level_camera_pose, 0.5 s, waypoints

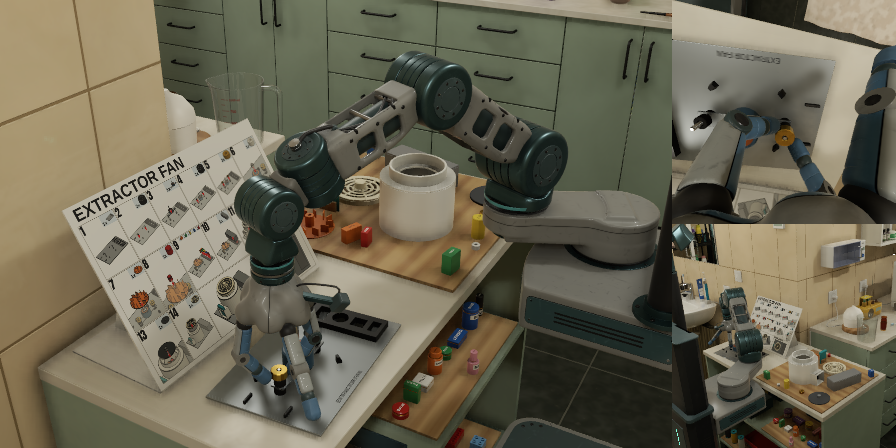R -94 749 951, 0 100 0, -90 0 -43, 22, tips 0 -20 158, 124 0 138, 0 21 158, -124 0 139. Base. Camera 797, -1 47 88, 100 1 0
R477687488500600500410500457022t500500500i500500500m500500500r500500500 B500500500

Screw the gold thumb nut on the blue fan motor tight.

R477687488500600500410500457004t500512494i490500509m500481491r510500509
